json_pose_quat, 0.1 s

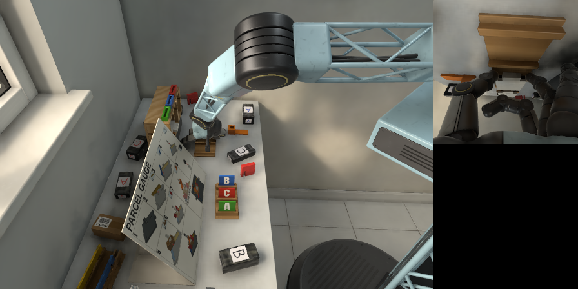R 771 215 29, 41 -37 -84, 67 74 0, 58, tips 0 -28 179, 30 113 166, 0 54 181, -30 -25 119. Base. Camera 17 814 840, 57 -48 -67, -65 -76 0
{"arm": {"position": [0.771, 0.215, 0.029], "rotation": [0.267, 0.346, 0.893, -0.103], "gripper": 0.058, "thumb": [0.000, -0.028, 0.179], "index": [0.030, 0.113, 0.166], "middle": [0.000, 0.054, 0.181], "ring": [-0.030, -0.025, 0.119]}, "base": [0.000, 0.000, 0.000]}

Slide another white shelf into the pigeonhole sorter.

{"arm": {"position": [0.769, 0.213, 0.028], "rotation": [0.267, 0.346, 0.894, -0.104], "gripper": 0.043, "thumb": [0.000, -0.013, 0.175], "middle": [0.000, 0.028, 0.178]}}
